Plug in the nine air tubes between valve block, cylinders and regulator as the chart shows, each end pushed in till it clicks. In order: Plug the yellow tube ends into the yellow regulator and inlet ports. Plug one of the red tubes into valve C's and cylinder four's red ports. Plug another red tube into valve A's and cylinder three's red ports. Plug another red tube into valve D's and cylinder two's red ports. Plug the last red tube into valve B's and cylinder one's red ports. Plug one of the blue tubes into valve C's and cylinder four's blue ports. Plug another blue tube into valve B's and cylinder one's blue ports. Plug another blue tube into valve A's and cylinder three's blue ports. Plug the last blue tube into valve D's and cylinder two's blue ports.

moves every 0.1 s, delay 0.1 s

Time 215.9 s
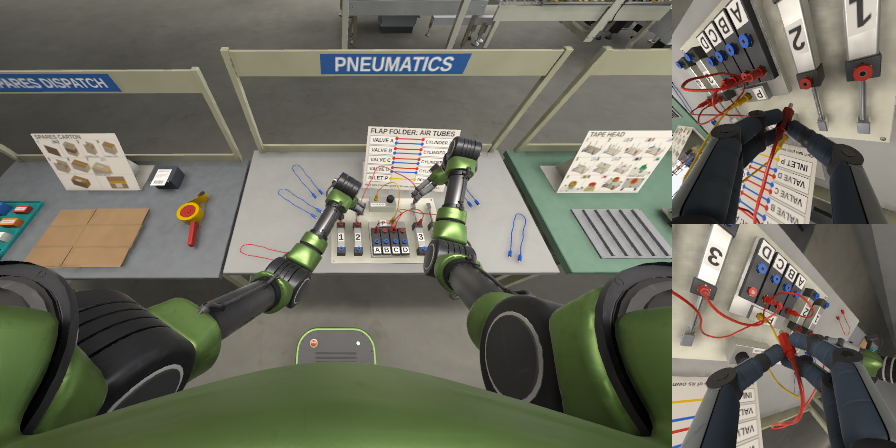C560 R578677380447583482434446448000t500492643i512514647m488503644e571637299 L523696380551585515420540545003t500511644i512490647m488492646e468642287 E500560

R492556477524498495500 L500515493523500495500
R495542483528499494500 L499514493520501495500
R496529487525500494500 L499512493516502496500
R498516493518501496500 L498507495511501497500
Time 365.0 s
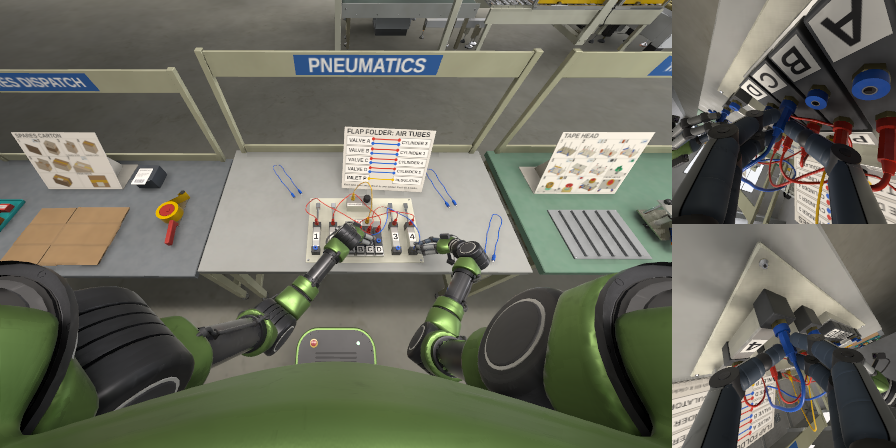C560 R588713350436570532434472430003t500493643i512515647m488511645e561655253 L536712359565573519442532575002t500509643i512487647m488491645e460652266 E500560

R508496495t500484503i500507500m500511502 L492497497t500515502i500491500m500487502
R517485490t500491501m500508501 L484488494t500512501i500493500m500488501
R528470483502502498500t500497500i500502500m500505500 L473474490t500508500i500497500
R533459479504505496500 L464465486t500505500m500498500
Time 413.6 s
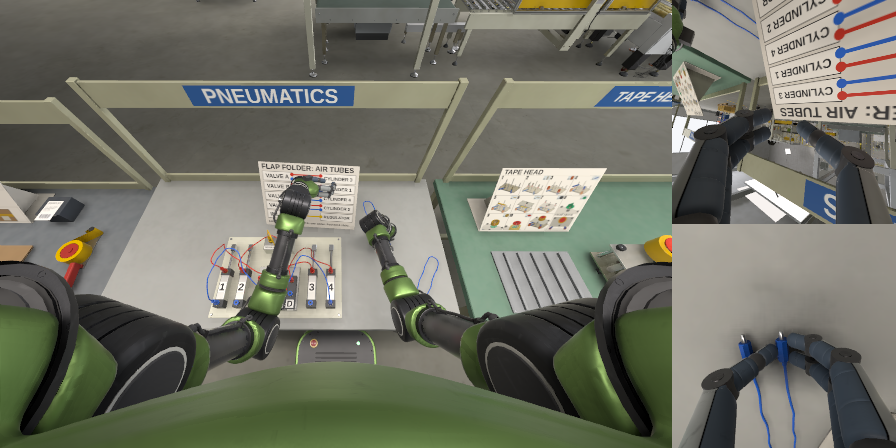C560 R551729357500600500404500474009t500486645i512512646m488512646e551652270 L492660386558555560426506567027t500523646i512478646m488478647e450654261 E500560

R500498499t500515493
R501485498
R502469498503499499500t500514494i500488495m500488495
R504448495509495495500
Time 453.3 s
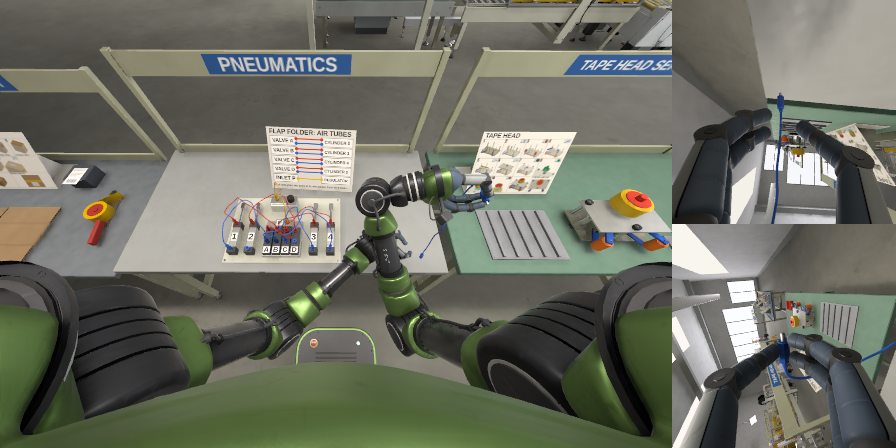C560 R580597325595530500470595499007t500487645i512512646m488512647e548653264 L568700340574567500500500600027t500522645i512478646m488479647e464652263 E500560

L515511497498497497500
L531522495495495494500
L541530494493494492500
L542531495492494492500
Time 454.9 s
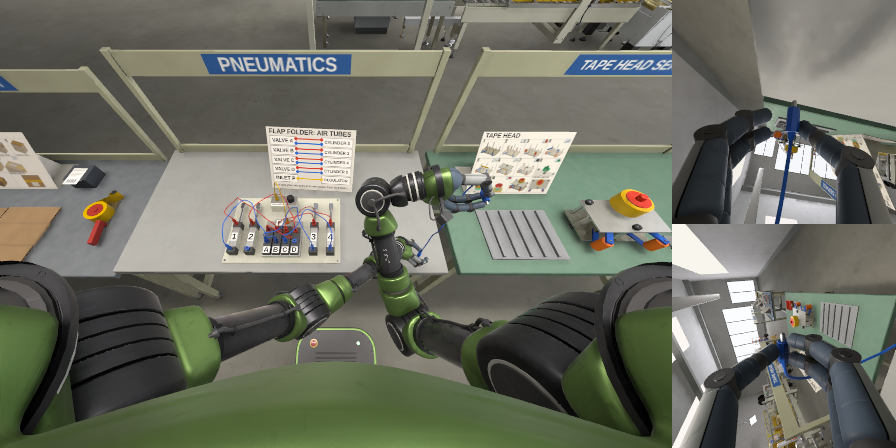C560 R580598325595530500470595499007t500487645i512512646m488511646e547653264 L587714338581559499492512599027t500522645i512478646m488479647e481644273 E500560

hold
hold
hold
hold
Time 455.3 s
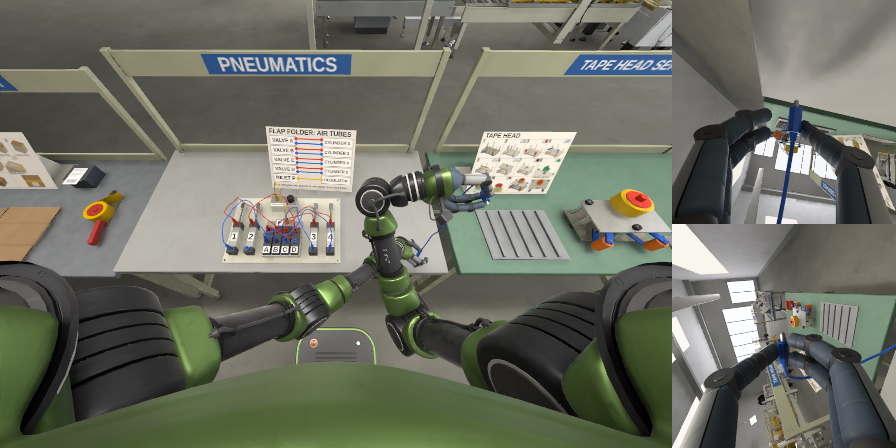C560 R580598325595530500470595499007t500487645i512512646m488511646e548653264 L587714338581559499492512599027t500522645i512478646m488479647e481644273 E500560

hold
hold
hold
hold
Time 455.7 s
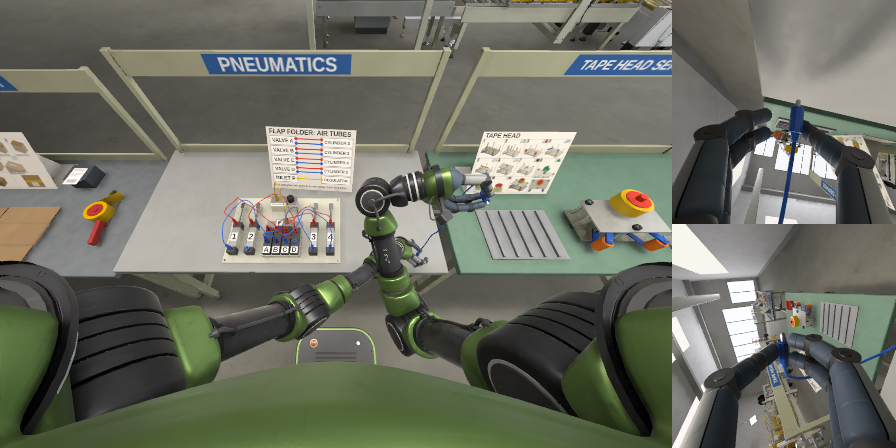C560 R580598325595530500470595499007t500487645i512512646m488511646e548653264 L587714338581559499492512599027t500522645i512478646m488479647e481644273 E500560

hold
hold
hold
hold
L496499501502500501500
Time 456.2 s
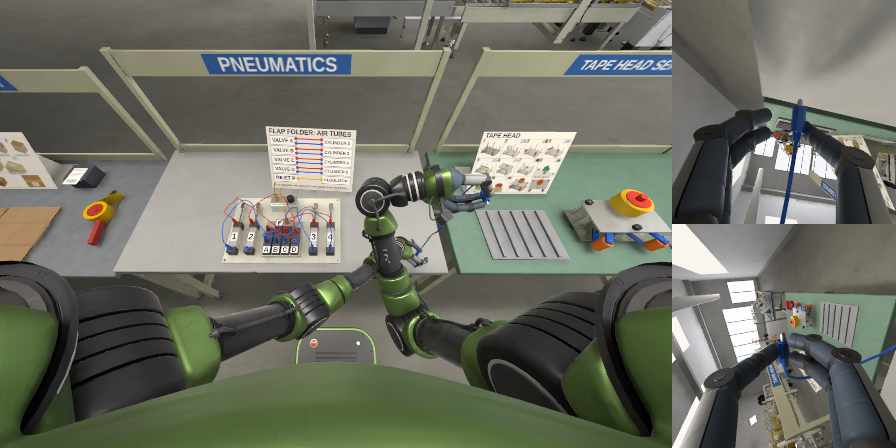C560 R580598325595530500470595499007t500487645i512512646m488511646e548653264 L587714338581559499492512599027t500522645i512478646m488479647e481644273 E500560

L492498504504500501500
L490498505505499502500
L490498505505499501500
L493499503
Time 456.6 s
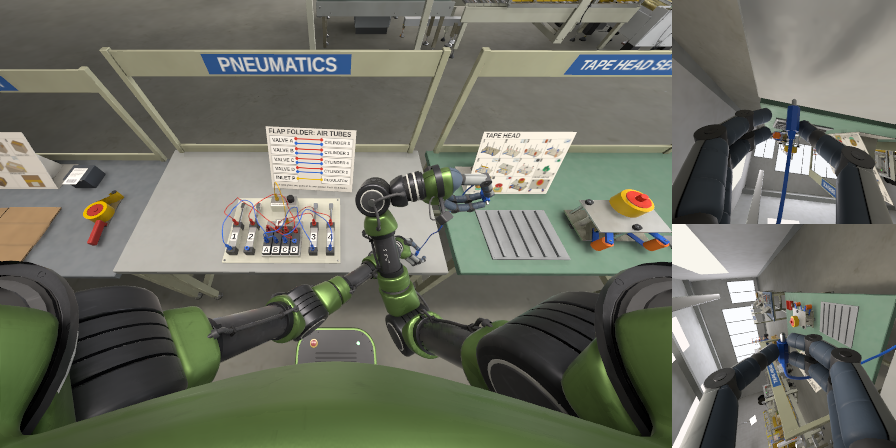C560 R580598325595530500470595499007t500487645i512512646m488511646e548653264 L585714340580560502491508599027t500522645i512478646m488479647e480645272 E500560

L495500502502500501500
hold
hold
hold
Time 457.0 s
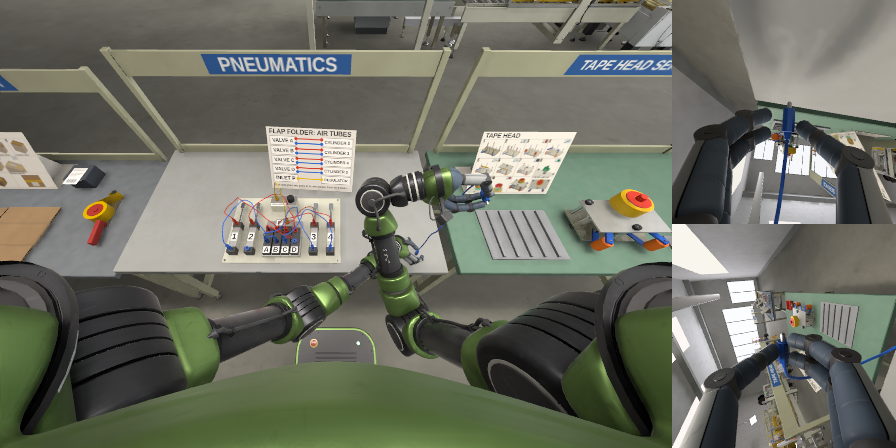C560 R580598325595530500470595499007t500487645i512512646m488511646e548653264 L584714341579561504491505599027t500522645i512478646m488479647e479645272 E500560

hold
hold
hold
L498498501
L497498502t500496500i500504500m500505500
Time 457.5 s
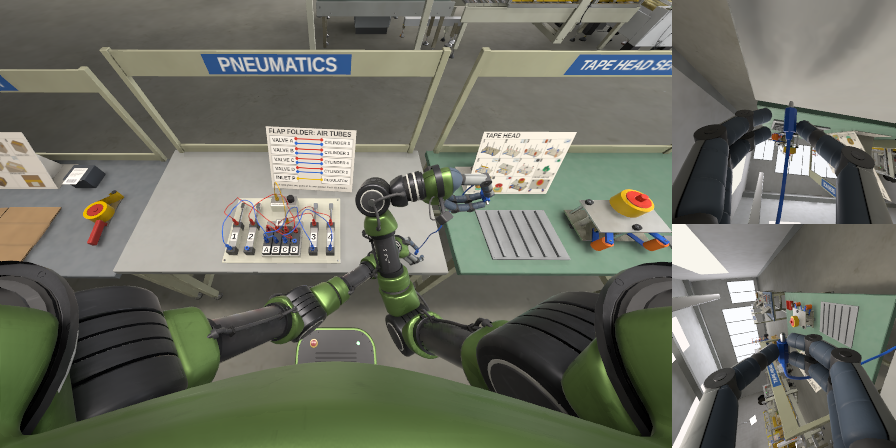C560 R580598325595530500470595499007t500487645i512512646m488511646e548653264 L584714341579561504491505599027t500522645i512478646m488479647e479645272 E500560

Lt500495500
L498499501i500505500m500506500
Lt500495500i500505500m500506500
Lt500495500i500505500m500506500
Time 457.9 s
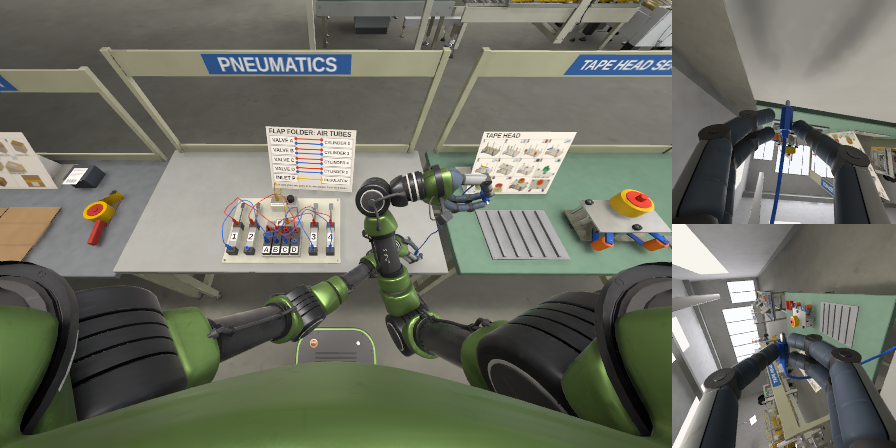C560 R580598325595530500470595499007t500487645i512512646m488511646e548653264 L583714341579561504491505599018t500518645i512482646m488484647e478645272 E500560

Lt500495500i500505500m500506500
Lt500495500i500505500m500506500
Lt500495500i500505500m500506500
Lt500501500i500499500m500506500
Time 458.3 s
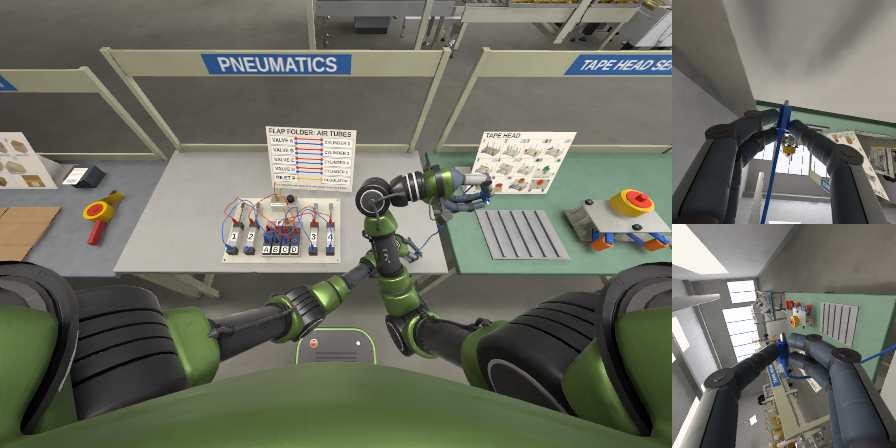C560 R580598325595530500470595499007t500487645i512512646m488511646e548653264 L583714342579561504491505599008t500513646i512487647m488490647e478645272 E500560

Lt500496498i500503498m500503498
Lt500490495i500508496m500507496
Lt500486494i500511496m500507496
Lt500488495
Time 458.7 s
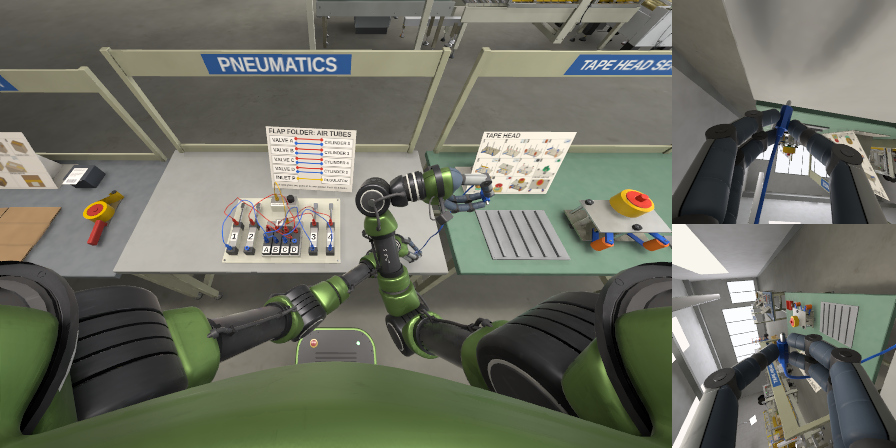C560 R580598325595530500470595499007t500487645i512512646m488511646e548653264 L583714342579561504491505599004t500511645i512487646m488494646e478645272 E500560

Lm500507497
hold
hold
R505513494499496498500 L485488504506500500500t500489495i500511496m500507497
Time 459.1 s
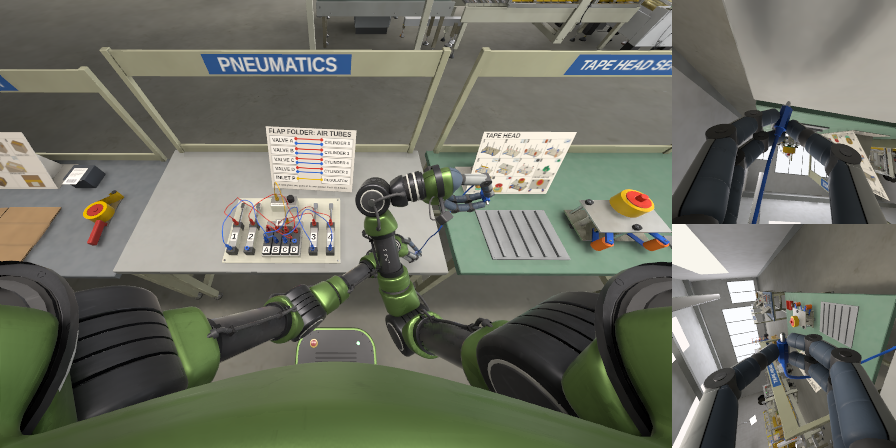C560 R580598325595530500470595499007t500487645i512512646m488511646e548653264 L583714342579561504491505599002t500510644i512487647m488495645e478645272 E500560

R510527489497491495500 L468477510513500500500
R510544486494483492500 L451465515520499502500t500488495i500512496
R504553486493477492500 L442457517524499504500t500487494i500513495m500508496
R494555490493470494500 L439452517526498507500t500486493i500514494m500509496
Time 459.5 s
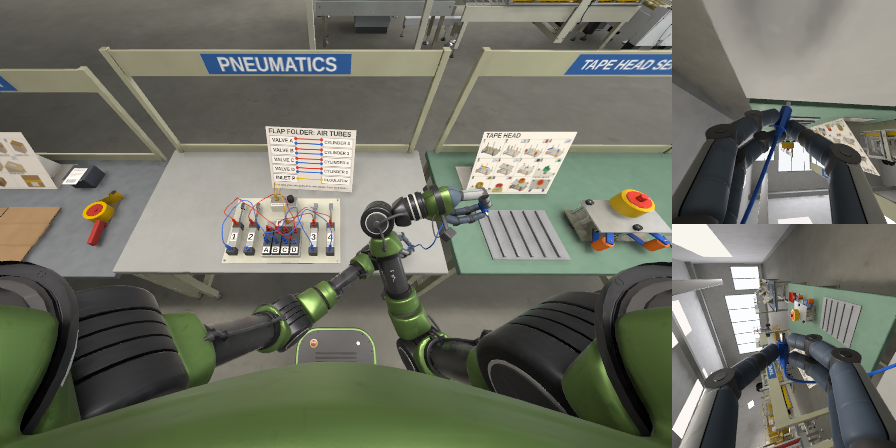C560 R583608322596525511476597491007t500487645i512512646m488511646e553655250 L572706345578561514491489599001t500510644i512487647m488496645e470649266 E500560

R485553496495467498500 L438450518527498509500t500486493
R478547502497465502500 L439448519528497512500
R473542506499466506500 L441446519528497515500i500515494
R469538508501467510500 L444443517528496517500
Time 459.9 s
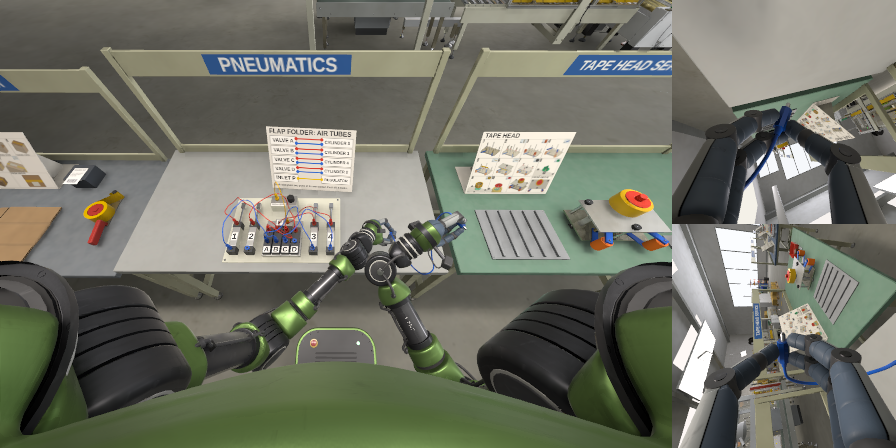C560 R578626323585524547485597478007t500487645i512512646m488511646e569651224 L551689353570562535492457590000t500509644i512487647m488498644e455654257 E500560

R466536510503468514500 L446441515528495519500
R464534511504470518500 L448438512529494520500
R463533512505472521500 L450436511529493521500
R462532513505474525500 L453434509528492522500
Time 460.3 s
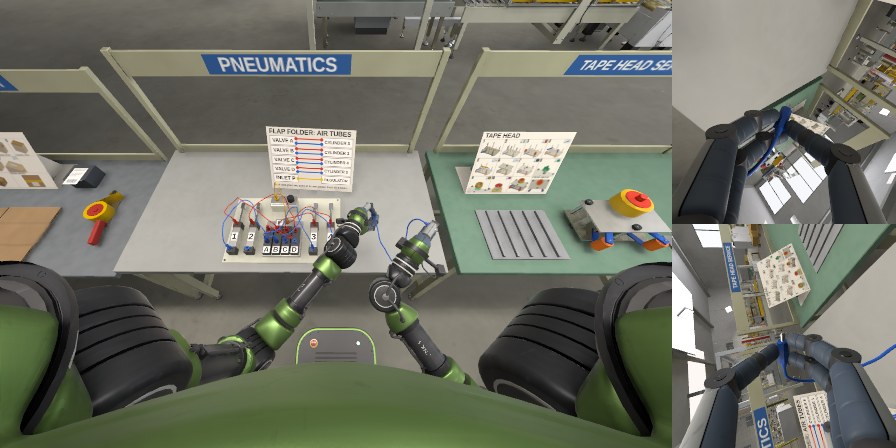C560 R565639327557533575478594475007t500487645i512512646m488511646e581646213 L532668359553560560501429571000t500509644i512487647m488498644e447655248 E500560

R462532514504476527500 L456432508527491523500
R461530515504479529500 L459431507527489523500
R461530515504482530500 L461430506526488523500
R460530516503484532500 L464429504525487522500
